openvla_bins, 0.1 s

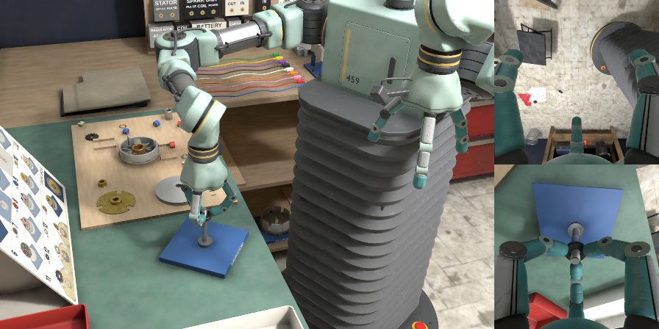R -89 108 1171, -2 84 54, 70 40 -59, 23, tips 0 -21 132, 16 9 132, -16 9 133. L 278 -20 904, -2 84 54, -73 -38 56, 142, tips 0 82 147, 71 -41 147, -71 -41 147. Base. Camera 1601, 2 -84 -54

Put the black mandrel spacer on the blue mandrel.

128 133 131 128 128 128 15 128 128 128 128 128 128 128 128 128 128 128 128 128 128 128 255 128 128 128 128 128 128 128 128 128 128 128 128
